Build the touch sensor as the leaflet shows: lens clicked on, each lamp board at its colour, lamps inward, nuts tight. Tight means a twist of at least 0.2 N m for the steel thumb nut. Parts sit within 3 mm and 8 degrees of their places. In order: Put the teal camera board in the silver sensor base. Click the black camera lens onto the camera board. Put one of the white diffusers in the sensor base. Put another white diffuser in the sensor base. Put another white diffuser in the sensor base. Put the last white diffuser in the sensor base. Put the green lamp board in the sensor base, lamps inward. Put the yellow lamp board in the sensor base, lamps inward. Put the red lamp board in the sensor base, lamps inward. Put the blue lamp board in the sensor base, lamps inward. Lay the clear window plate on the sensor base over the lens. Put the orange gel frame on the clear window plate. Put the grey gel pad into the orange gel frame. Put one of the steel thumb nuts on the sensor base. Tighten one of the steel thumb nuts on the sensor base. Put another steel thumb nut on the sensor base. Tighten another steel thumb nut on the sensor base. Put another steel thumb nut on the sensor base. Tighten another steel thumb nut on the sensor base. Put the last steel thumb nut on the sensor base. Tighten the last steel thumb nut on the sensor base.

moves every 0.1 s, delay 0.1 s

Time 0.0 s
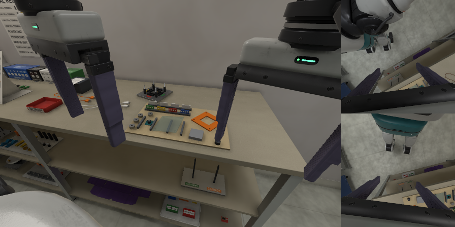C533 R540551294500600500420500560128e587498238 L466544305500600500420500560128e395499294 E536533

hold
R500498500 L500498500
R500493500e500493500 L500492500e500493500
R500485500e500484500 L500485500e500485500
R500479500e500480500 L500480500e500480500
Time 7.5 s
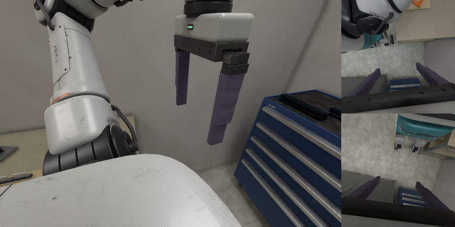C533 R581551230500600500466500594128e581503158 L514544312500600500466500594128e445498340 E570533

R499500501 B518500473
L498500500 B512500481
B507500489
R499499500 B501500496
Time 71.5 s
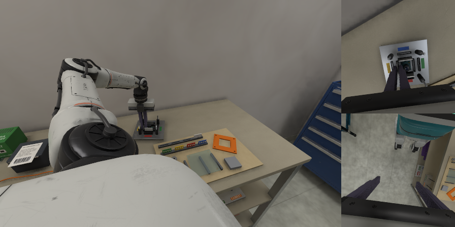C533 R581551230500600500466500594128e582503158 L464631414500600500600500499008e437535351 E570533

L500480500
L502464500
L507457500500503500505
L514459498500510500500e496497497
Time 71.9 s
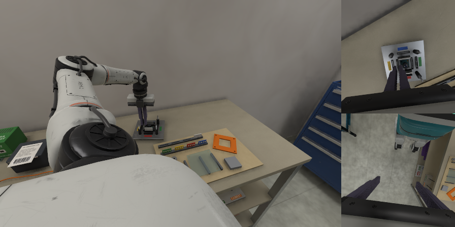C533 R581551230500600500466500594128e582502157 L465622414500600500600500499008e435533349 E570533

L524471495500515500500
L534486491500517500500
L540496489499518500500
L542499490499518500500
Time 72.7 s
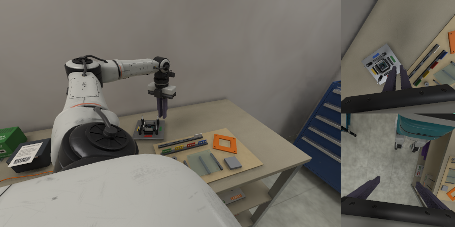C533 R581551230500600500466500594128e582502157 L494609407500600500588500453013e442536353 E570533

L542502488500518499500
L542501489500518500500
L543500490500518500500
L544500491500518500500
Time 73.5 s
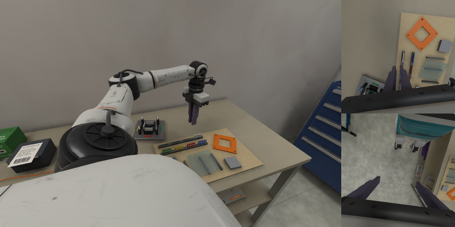C533 R581551230500600500466500594128e582503157 L531613398499600500551500414013e466548361 E570533

L510529496500513499500
L504520497500509499500
L501511498500504500500
hold
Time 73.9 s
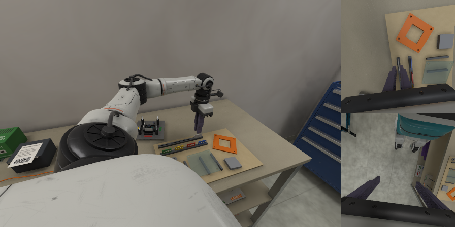C533 R581552230500600500466500594128e582503157 L537624396500600500532500405013e471552361 E570533

L500501500
hold
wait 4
L501504499500501500500
L502508499
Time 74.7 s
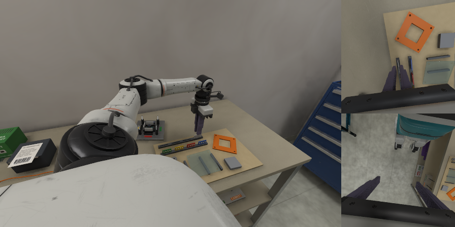C533 R581552230500600500466500594128e582503157 L537625396500600500531500405013e471552361 E570533

L502512499
L502514499
L501512500
L500509500
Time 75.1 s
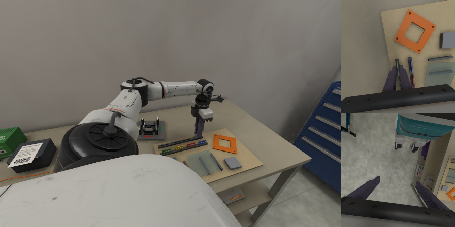C533 R581552230500600500466500594128e582503157 L538630395500600500531500405013e472553361 E570533

L500505500
hold
hold
L500500500500500500487
hold
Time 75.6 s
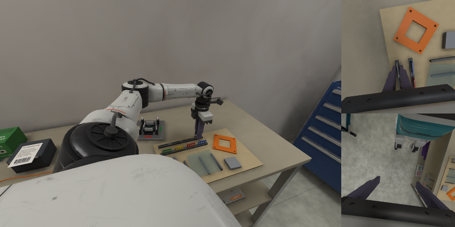C533 R581552230500600500466500594128e582503157 L538632395500600500531500405013e472554361 E570533

hold
hold
hold
hold
L501493500
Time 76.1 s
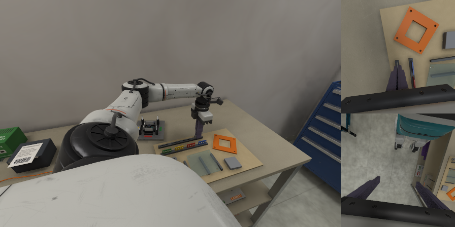C533 R581552230500600500466500594128e582503157 L538632395500600500531500405002e472554361 E570533

L501485500
L500474499500498499500
L498465499500495499500
L495463501500489499500
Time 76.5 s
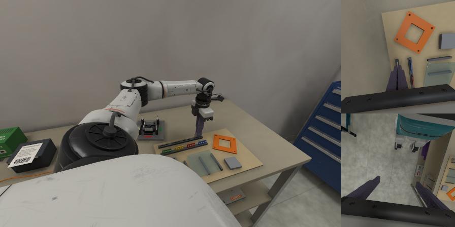C533 R581552230500600500466500594128e582503157 L538626395500600500532500405002e471552361 E570533

L490466503500485500500
L482472505500483500500
L476477508501482499500
L472486510501483499500
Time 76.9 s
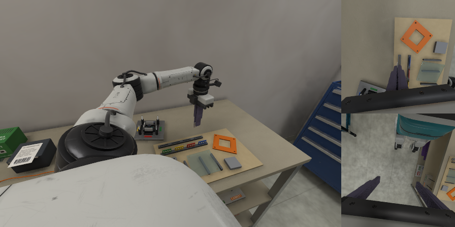C533 R581552230500600500466500594128e582503157 L533611397501600501551500414002e466548361 E570533

L469494512501483499500
L467499512501483499500
L467500511501483499500
L466499511501483499500
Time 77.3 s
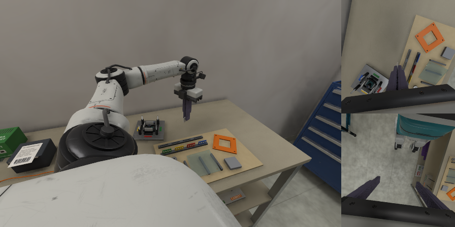C533 R581552230500600500466500594128e582503157 L520607401503600503572500431002e455543359 E570533

L465499511501483499500
L465500511501482499500
L465500511501482500500e481493491
L465500511501483500500
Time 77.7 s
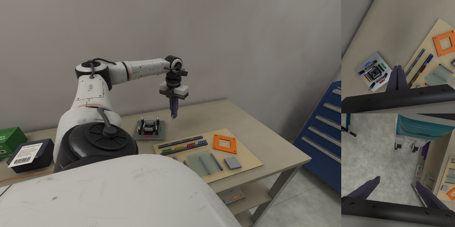C533 R581552230500600500466500594128e582503157 L505607406504600506588500453002e444537355 E570533

L465501511501483500500
L465502510501483500500
L465505509502483500500
L470515507502483500500
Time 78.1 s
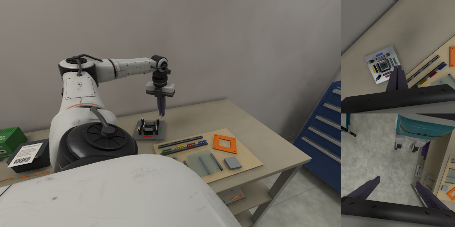C533 R581551230500600500466500594128e582503157 L489607411502600508597500478002e437534351 E570533

L478525506502485500500
L488533505501491500500
L495537504
L498530502
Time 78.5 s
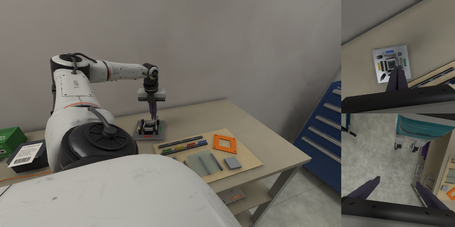C533 R581551230500600500466500594128e582503157 L479617414500599510600500499002e435532349 E570533

L499518500
L500508499
hold
hold
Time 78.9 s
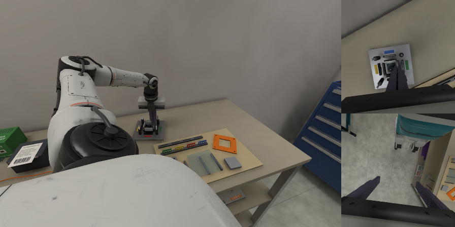C533 R581551230500600500466500594128e582503157 L478627414500599511600500499002e437534350 E570533

hold
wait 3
L500502502
L500504502
L501504500
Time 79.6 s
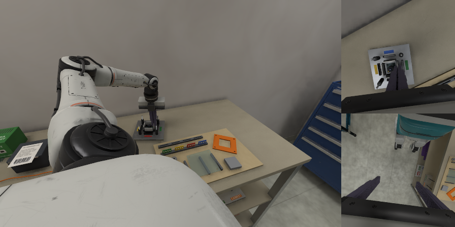C533 R581551230500600500466500594128e582503157 L478627415500599511600500499002e437534351 E570533

L501502499
L501501497
L501501497
L501501497498500500500
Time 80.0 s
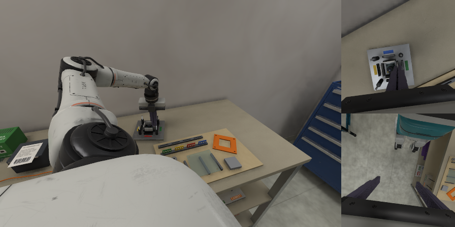C533 R581551230500600500466500594128e582503157 L479628414500599511600500499002e437534351 E570533

L500502497496500500500
L500503498494500500500
L500505498493500500500
L500508499494500500500
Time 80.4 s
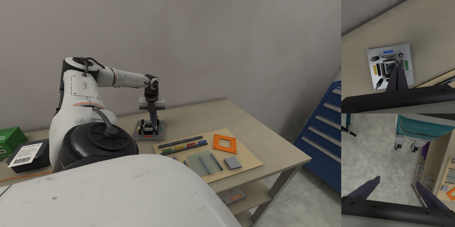C533 R581551230500600500466500594128e582503157 L479628414500600507600500499002e439535352 E570533

L501510499495500500500
L501510499
hold
hold
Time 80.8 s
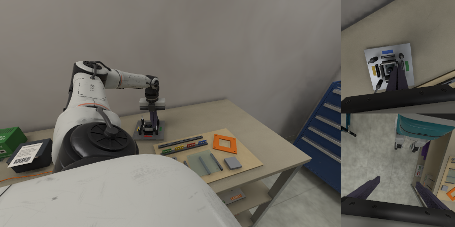C533 R581551230500600500466500594128e582503157 L479631415500600500600500499002e442538354 E570533

hold
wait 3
L501502499500500500514
L501502499500500500507
hold
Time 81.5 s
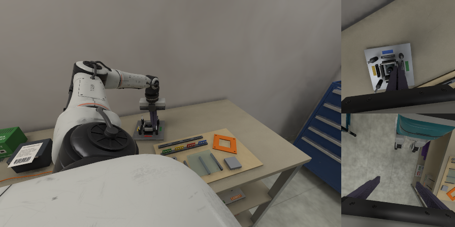C533 R581551230500600500466500594128e582503157 L479631415500600501600500499002e442538354 E570533

L501502499499500500500
hold
hold
hold
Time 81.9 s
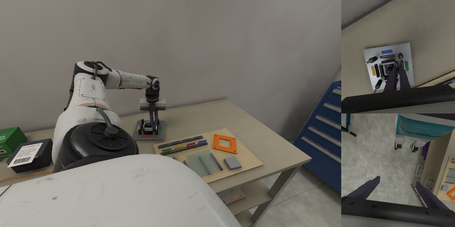C533 R581551230500600500466500594128e582503157 L479631414500600500600500499008e443538354 E570533

hold
L500497500
L500491499
L500479499
L501466499
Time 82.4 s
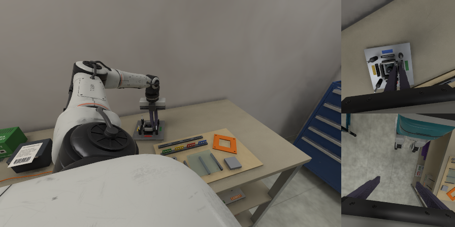C533 R581551230500600500466500594128e582503157 L479629414500600500600500499008e442537354 E570533

L501461497500504500506e490498495
L503465491500510500500e489497494
L506474484500515500500
L508484478499517500500
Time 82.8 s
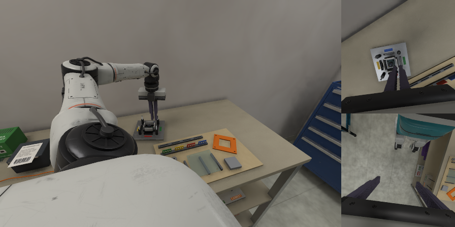C533 R581551230500600500466500594128e582503157 L480614413500600501600500492008e437535351 E570533

L510492474499518500500
L511497472499518500500
L512499471499517500500
L513499472500517500500
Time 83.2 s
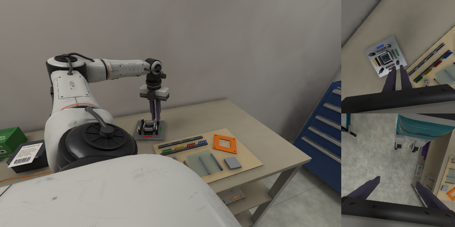C533 R581552230500600500466500594128e582503157 L484609401500600500594500465014e432532347 E570533

L513500472500518500500
L512501472499518500500e493502495
L511501472499518500500e496502497
L512501473499518500500
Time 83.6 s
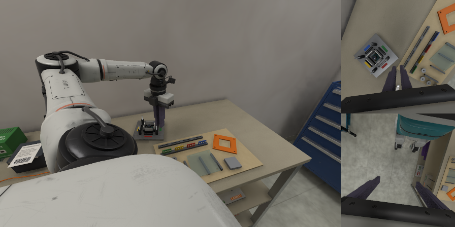C533 R581552230500600500466500594128e582503157 L489609389500600501581501441014e429531345 E570533

L512503474499518500500
L511508474499517500500
L509515476499517500500
L508520479499518499500
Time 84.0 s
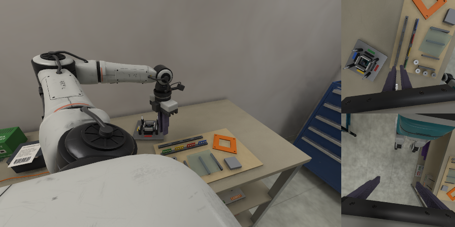C533 R581551230500600500466500594128e582503157 L494611377499600500562501421014e428530344 E570533

L507523484499517499500
L505524490500516500500
L502521495500513500500
L500515498500508500500
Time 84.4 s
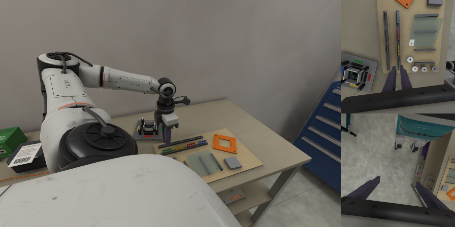C533 R581551230500600500466500594128e582503157 L497621370500600500539500408014e430531345 E570533

L500508499500504499500
L500503500
hold
L500500500500500500500
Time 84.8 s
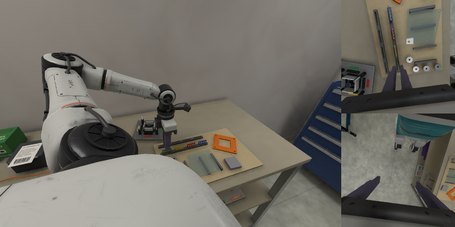C533 R581551230500600500466500594128e582503157 L497625369500600500531500405014e431531346 E570533

L500500500
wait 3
L500504500
L500509499
L500512499
L500512499e501505502
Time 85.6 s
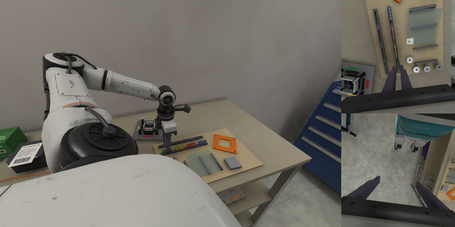C533 R581551230500600500466500594128e582503157 L497627369500600500531500405014e431531346 E570533

L500510499
L500508500
L499505500
hold
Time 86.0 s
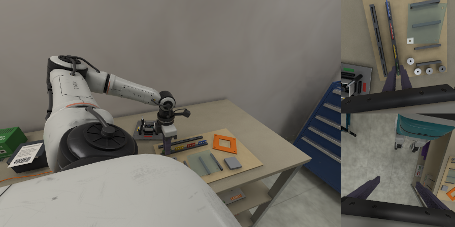C533 R581552230500600500466500594128e582503157 L497632369500600500531500405014e432533347 E570533

L500500500
L500500500500500500486
hold
hold
hold
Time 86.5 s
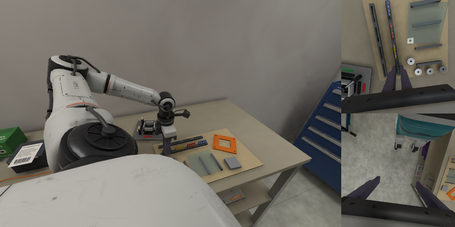C533 R581552230500600500466500594128e582503157 L497632369500600500531500405005e432533348 E570533

hold
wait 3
L501493500
L501485500
L500477500500503500500
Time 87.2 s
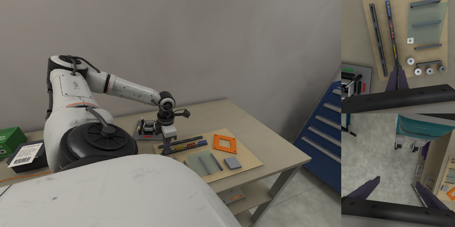C533 R581552230500600500466500594128e582503157 L497631369500600500531500405004e432533347 E570533

L499471501500507501500
L499473501500512501500
L499478502499516501500
L499481504499517501500
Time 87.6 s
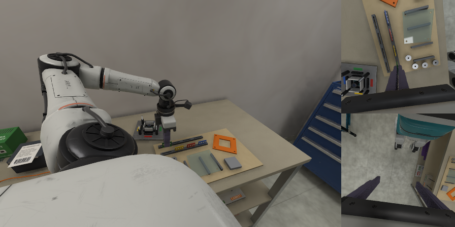C533 R581552230500600500466500594128e582503157 L497620369500600500521500402004e429531345 E570533

L498483507500518501500
L497485510500518501500
L496485512500518501500e501504501
L495487515500518502500
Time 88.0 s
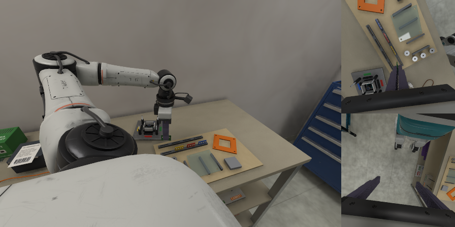C533 R581552230500600500466500594128e582503157 L496612372498600500493500400004e429530344 E570533

L494490517501518502500
L494493518501518501500
L494496519500518501500
L494498519500518501500
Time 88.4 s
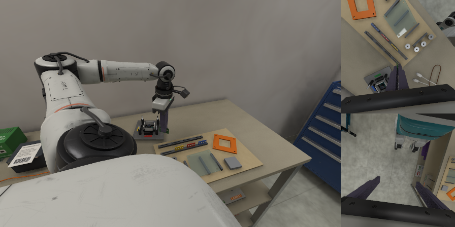C533 R581551230500600500466500594128e582503157 L494607379497600501466500406004e429531345 E570533

L494500519501518501500
L494500520501518501500
L494500520501518501500
L494500520501518501500
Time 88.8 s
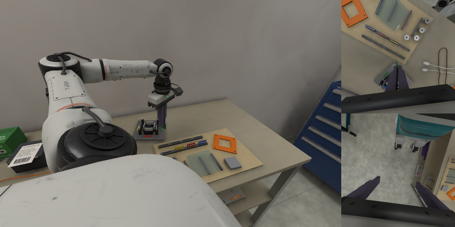C533 R581551230500600500466500594128e582503157 L491606388496600502441499419004e431532346 E570533

L494500520502518501500
L494500520502518500500e503505503
L495500519501518500500
L495499519501518501500
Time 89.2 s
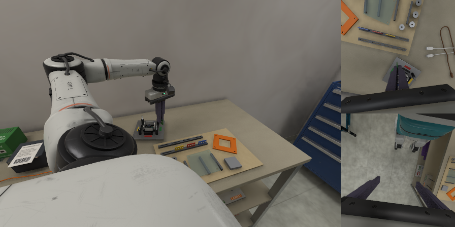C533 R581551230500600500466500594128e582503157 L488606397496600505421500439004e432533347 E570533

L495499519501519501500
L494501519501518500500
L493504518502518500500
L493508517502518501500
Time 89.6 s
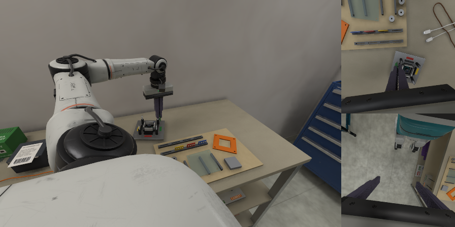C533 R581551230500600500466500594128e582503157 L486606405497600507407500464004e434534349 E570533

L494510516502518501500
L496513514501518500500
L497517510501517500500
L498528506501511500500
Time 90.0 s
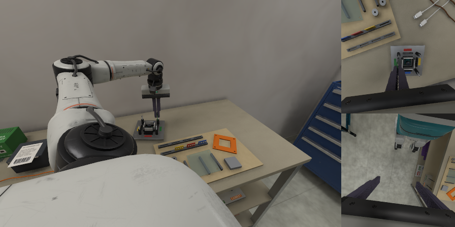C533 R581551230500600500466500594128e582503157 L484611413499600509400500491004e435534350 E570533

L500536504
L501530502
L500518500
L499508499
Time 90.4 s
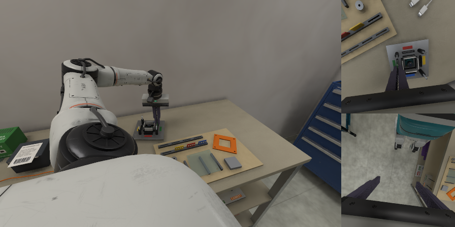C533 R581551230500600500466500594128e582503157 L483624414500599510400500501004e438536351 E570533

hold
hold
hold
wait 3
L501503502500501500500
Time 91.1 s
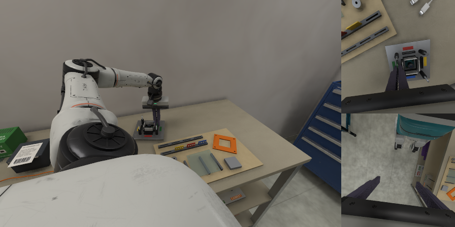C533 R581551230500600500466500594128e582503157 L483626414500599510400500501004e438536351 E570533

L501506503
L500506501
L498503499
L498502498
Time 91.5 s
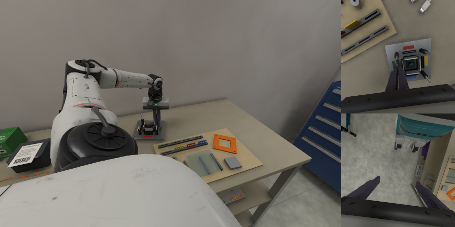C533 R581551230500600500466500594128e582503157 L484628415500599510400500502004e439537352 E570533

L498503497
L500502498499500500500
L500501499497500500500
L500502499494500500500
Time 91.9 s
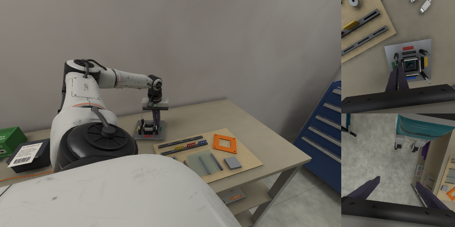C533 R581551230500600500466500594128e582503157 L483628414500599510400500501004e439536352 E570533

L500504500493500500500
L501507500495500501500
L501508500496500501500
L500505500498500500500
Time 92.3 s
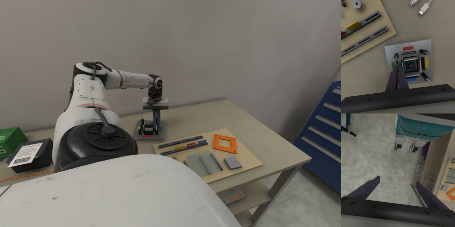C533 R581551230500600500466500594128e582503157 L483630415500600502400500501004e443539354 E570533

hold
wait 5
L501503500500500500514
L501503500500500500505
hold
